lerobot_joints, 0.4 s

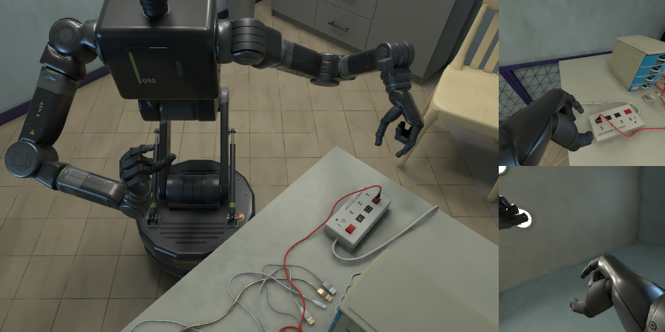R joints 57 24 -84 97 -125 -77 -152, 401 39 243, 1 80 59, 28 -57 77, 28, tips 15 17 125, 15 77 125, 6 44 74, -10 40 66, -22 39 59. L joints -27 47 78 116 75 -84 40, 304 577 161, 39 -38 -84, -67 -74 2, 25, tips 15 -19 124, 15 -75 125, 6 -44 74, -10 -40 66, -22 -39 59. Torso joints 180. Camera 942 224 826, -65 1 -76, 1 100 0
{"right_j1.pos": 56.8, "right_j2.pos": 24.1, "right_j3.pos": -84.1, "right_j4.pos": 97.0, "right_j5.pos": -125.2, "right_j6.pos": -77.5, "right_j7.pos": -152.1, "right_grip.pos": 29, "right_thumb_x.pos": 15.2, "right_thumb_y.pos": 16.9, "right_thumb_z.pos": 124.7, "right_index_x.pos": 15.1, "right_index_y.pos": 76.7, "right_index_z.pos": 125.1, "right_middle_x.pos": 5.8, "right_middle_y.pos": 43.7, "right_middle_z.pos": 74.3, "right_ring_x.pos": -10.1, "right_ring_y.pos": 40.3, "right_ring_z.pos": 65.8, "right_little_x.pos": -21.6, "right_little_y.pos": 39.2, "right_little_z.pos": 59.3, "left_j1.pos": -26.9, "left_j2.pos": 46.7, "left_j3.pos": 78.2, "left_j4.pos": 116.1, "left_j5.pos": 74.7, "left_j6.pos": -83.8, "left_j7.pos": 40.2, "left_grip.pos": 26, "left_thumb_x.pos": 15.3, "left_thumb_y.pos": -19.0, "left_thumb_z.pos": 124.4, "left_index_x.pos": 15.4, "left_index_y.pos": -74.5, "left_index_z.pos": 125.1, "left_middle_x.pos": 6.4, "left_middle_y.pos": -43.5, "left_middle_z.pos": 74.2, "left_ring_x.pos": -9.8, "left_ring_y.pos": -40.0, "left_ring_z.pos": 65.9, "left_little_x.pos": -21.8, "left_little_y.pos": -39.4, "left_little_z.pos": 59.5, "t1.pos": 179.9}

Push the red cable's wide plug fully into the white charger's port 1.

{"right_j1.pos": 56.8, "right_j2.pos": 24.1, "right_j3.pos": -84.1, "right_j4.pos": 97.0, "right_j5.pos": -125.2, "right_j6.pos": -77.5, "right_j7.pos": -152.1, "right_grip.pos": 30, "right_thumb_x.pos": 15.3, "right_thumb_y.pos": 17.0, "right_thumb_z.pos": 124.7, "right_index_x.pos": 15.3, "right_index_y.pos": 76.7, "right_index_z.pos": 125.1, "right_middle_x.pos": 5.7, "right_middle_y.pos": 43.9, "right_middle_z.pos": 73.8, "right_ring_x.pos": -10.2, "right_ring_y.pos": 40.5, "right_ring_z.pos": 65.4, "right_little_x.pos": -21.1, "right_little_y.pos": 39.2, "right_little_z.pos": 59.1, "left_j1.pos": -27.0, "left_j2.pos": 47.0, "left_j3.pos": 79.7, "left_j4.pos": 116.1, "left_j5.pos": 75.5, "left_j6.pos": -85.2, "left_j7.pos": 40.1, "left_grip.pos": 26, "left_thumb_x.pos": 15.4, "left_thumb_y.pos": -19.1, "left_thumb_z.pos": 124.4, "left_index_x.pos": 15.3, "left_index_y.pos": -74.6, "left_index_z.pos": 125.2, "left_middle_x.pos": 6.4, "left_middle_y.pos": -43.5, "left_middle_z.pos": 74.4, "left_ring_x.pos": -9.9, "left_ring_y.pos": -40.0, "left_ring_z.pos": 66.0, "left_little_x.pos": -21.6, "left_little_y.pos": -39.5, "left_little_z.pos": 59.6, "t1.pos": 179.9}
